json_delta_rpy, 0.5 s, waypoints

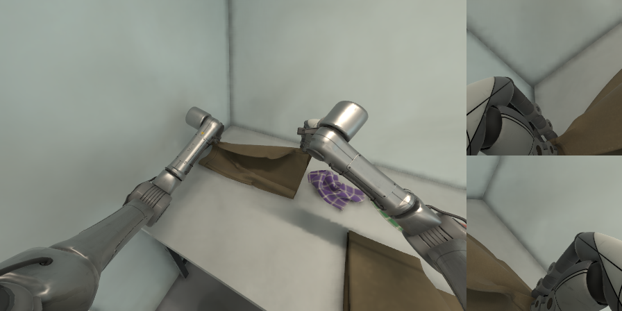R 686 -171 1022, 17 1 -99, 99 3 17, 0, tips 17 41 135, 23 57 136, 6 58 135, -11 52 132. L 845 203 897, 14 4 -99, -97 21 -13, 0, tips 17 -41 135, 24 -57 136, 5 -56 136, -11 -51 132. Base. Head 9 40. Camera 145 11 1412, 75 11 -65, 15 -99 0

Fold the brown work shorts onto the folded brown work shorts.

{"right": {"position": {"x": -1.5, "y": 0.6, "z": 1.5}, "rotation": {"roll": -0.2, "pitch": 0.4, "yaw": 0.6}, "thumb": {"thumb_x": 4.0, "thumb_y": 34.1, "thumb_z": -16.0}, "index": {"index_x": -1.8, "index_y": -21.3, "index_z": -8.7}, "middle": {"middle_x": -0.4, "middle_y": -9.5, "middle_z": -4.8}, "ring": {"ring_x": 0.0, "ring_y": 0.3, "ring_z": -0.1}}, "left": {"position": {"x": -1.3, "y": 0.8, "z": 1.2}, "rotation": {"roll": -0.1, "pitch": 0.3, "yaw": 0.0}, "thumb": {"thumb_x": 4.2, "thumb_y": -32.7, "thumb_z": -15.2}, "index": {"index_x": -2.8, "index_y": 19.2, "index_z": -8.9}, "middle": {"middle_x": 0.6, "middle_y": 9.5, "middle_z": -5.5}, "ring": {"ring_x": 0.0, "ring_y": 0.1, "ring_z": 0.0}}, "head": {"pan": 0.1, "tilt": 0.1}}
